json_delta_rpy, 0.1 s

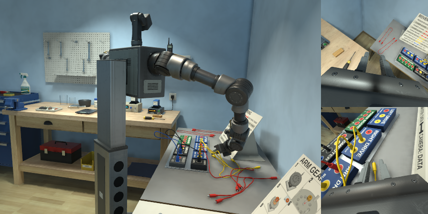R 395 -353 32, 18 80 -57, 98 -22 0, 26. L 475 366 425, 64 -29 -71, -42 -91 0, 32. Base. Camera -670 -1163 513, 61 78 -16, 79 -61 3

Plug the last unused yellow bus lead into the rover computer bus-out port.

{"right": {"position": {"x": -0.2, "y": 0.3, "z": -3.6}}}
